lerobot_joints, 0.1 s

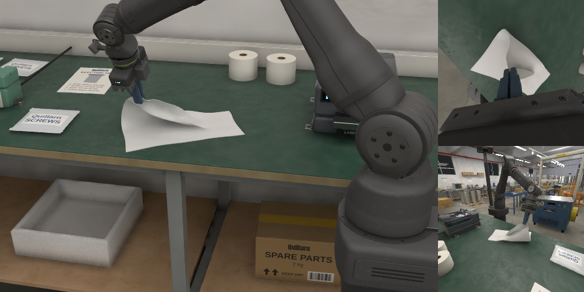R joints 20 47 71 -27 59 0, 598 -304 911, -4 -40 -92, -10 -91 40, 2. Camera 134 921 1468, 19 -86 -47, -98 -21 -1
{"j1.pos": 20.1, "j2.pos": 46.9, "j3.pos": 71.0, "j4.pos": -26.9, "j5.pos": 59.1, "j6.pos": -0.2, "grip.pos": 2}

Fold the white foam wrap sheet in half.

{"j1.pos": 15.3, "j2.pos": 49.6, "j3.pos": 72.1, "j4.pos": -33.8, "j5.pos": 61.3, "j6.pos": 15.2, "grip.pos": 4}
